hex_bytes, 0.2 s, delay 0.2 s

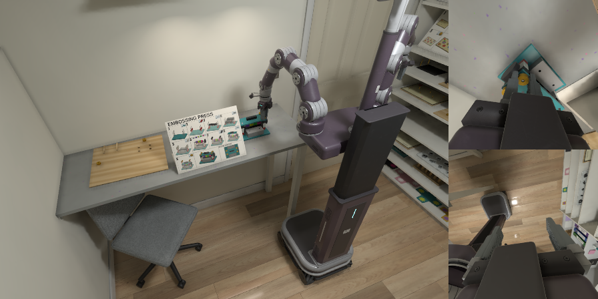R 944 765 1475, 0 100 0, 94 0 34, 94. L 204 978 1464, 0 100 0, -58 0 -81, 23. Base. Camera 1094, -3 65 76, 100 5 0

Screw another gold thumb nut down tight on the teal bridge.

80080080080080080000B8018068018008008009EC800800800
